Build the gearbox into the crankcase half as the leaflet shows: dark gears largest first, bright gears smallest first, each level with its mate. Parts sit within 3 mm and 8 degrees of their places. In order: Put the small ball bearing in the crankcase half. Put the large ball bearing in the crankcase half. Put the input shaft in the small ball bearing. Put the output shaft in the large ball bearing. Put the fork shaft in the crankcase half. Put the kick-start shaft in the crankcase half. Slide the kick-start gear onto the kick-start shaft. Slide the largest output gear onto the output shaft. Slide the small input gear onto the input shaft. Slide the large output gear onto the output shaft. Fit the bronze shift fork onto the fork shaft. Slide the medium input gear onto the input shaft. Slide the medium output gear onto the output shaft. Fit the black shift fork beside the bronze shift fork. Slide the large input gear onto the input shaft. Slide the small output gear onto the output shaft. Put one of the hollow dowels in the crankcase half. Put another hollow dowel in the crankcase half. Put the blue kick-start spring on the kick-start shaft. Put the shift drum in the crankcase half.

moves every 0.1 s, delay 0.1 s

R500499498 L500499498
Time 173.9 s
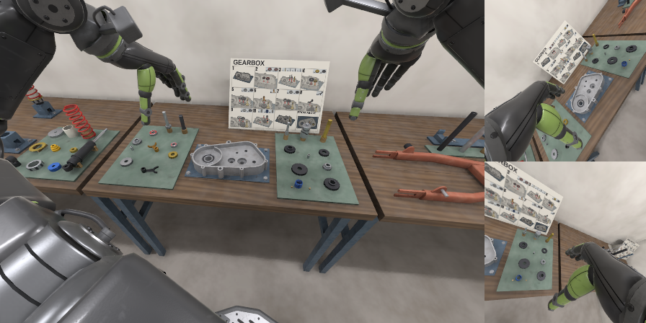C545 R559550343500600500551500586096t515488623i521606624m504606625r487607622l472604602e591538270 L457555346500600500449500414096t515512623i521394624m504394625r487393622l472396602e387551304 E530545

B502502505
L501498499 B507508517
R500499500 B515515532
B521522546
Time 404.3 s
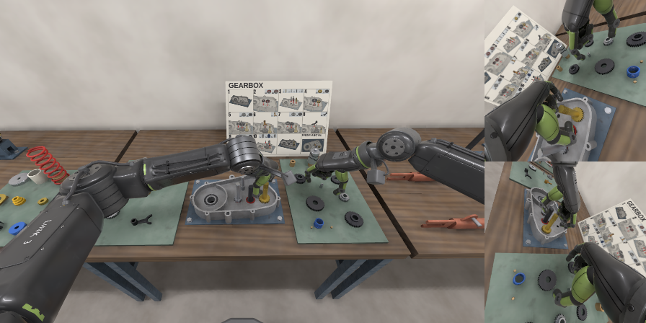C543 R559615345500600500417500556044t515506620i515587621m506544574r490540566l479539559e623564272 L516619345498600497444496417030t516484607i516423608m506456572r490459561l478460556e428577309 E500543

Lr500500502
Lr500500502
Lr500501503l501501501
Lm499500501l501501501
hold
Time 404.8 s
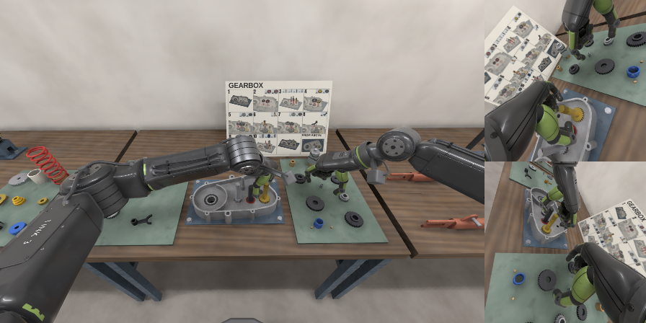C543 R559615345500600500417500556044t515506620i515587621m506544574r490540566l479539559e623564272 L516619345498600497444496417030t516484607i516423608m506457574r490459565l478460559e428577309 E500543

hold
hold
R500500499t500501498i500498498 L499492500
R500503500t500504500i500497500 L499482500
R500505499t500508499i501493500m500500498r500500498l500500498 L498471500m501500499
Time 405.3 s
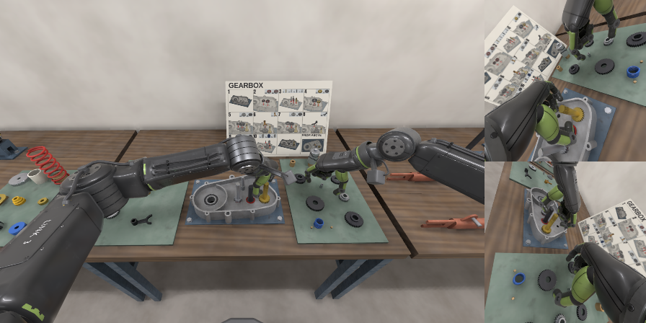C543 R559615345500600500417500556043t515507620i515586620m506544574r490540566l479539559e623564272 L516618346498600497444496417030t516484607i516423608m505457575r490460566l479461559e428576309 E500543

R500506499500500499500t500503494i500497494m500499500r499500500l501500500 L496465499e498479505
R499505499t500501498i500500499m500499500r500500501 L489469498500502500500
R498505498t500502500i500498500m500500499r500500499l500500499 L480479498500504500500
R498505498t500500497i500501498m500501500r500500501l500500501 L470488499501506499500
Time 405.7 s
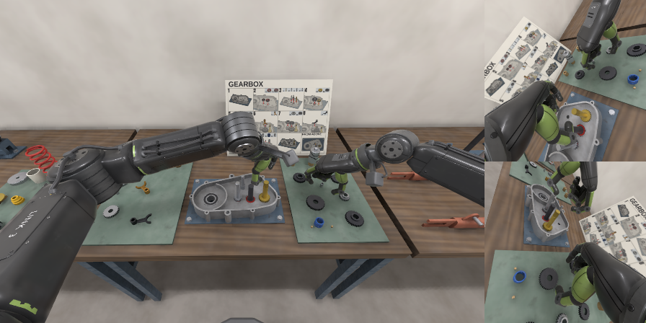C543 R559617345501600500417501556036t515512616i515582617m506543574r490540566l479539559e623565272 L514604345498600497443496418030t516484607i516423608m506457574r490460566l479461559e426568310 E500543

R499506499499500499500t500502499i500498498r500500499l500501500 L462495499501508499500
R499505500t500504499i501496498m500500498r500501498l500501498 L459499499500508499500
R499505500t500498500i500502500m500500501r500500501l500500501 L459500499500508499500
R500506499t500501499i500499500m500499500r500500501l500499500 L461500499501508499500
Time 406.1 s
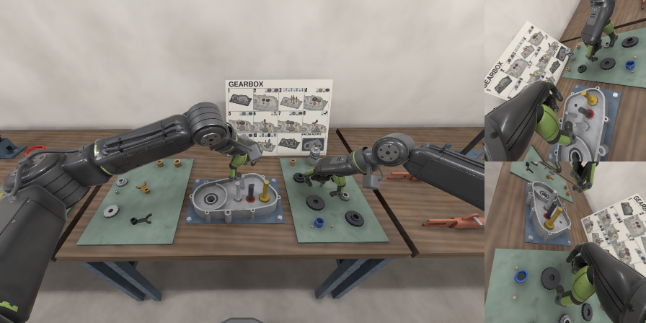C543 R559620345501600499417502556033t515514615i515580616m506544573r490540565l479540558e623565273 L499601346499600499435498424030t516484607i516423608m506457574r490460566l479461559e412568305 E500543

R501506499t499497497i499503497m500500502r500500502l500499502 L462499499501508499500e467498480
R501506499t500500499i500499499m500501500r500500499l501500500 L462501498500508500500
R500507500t500504500i500496499m500500497r500500497l501501498 L462503499500508500500
R499507500500500499500t500498499i500502499m500500501r500500501l500501500 L462506499500508500500
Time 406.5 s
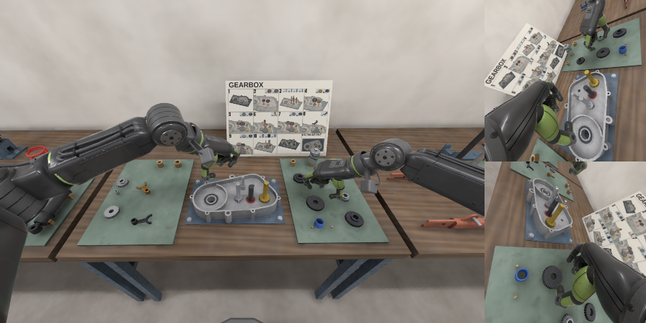C543 R559623345501600499417502556034t515513613i515581614m506544574r490540566l479539559e623567273 L482602345500600500426500433030t516484607i516423608m506457574r490460566l479461559e397569296 E500543

R499506499m500500501r500500501l500500501 L461507499500507500500
R500506499m500500502 L462506501500507500500
R501506500i500501500 L464505502500507500500
R501505500 L470505502500505500500
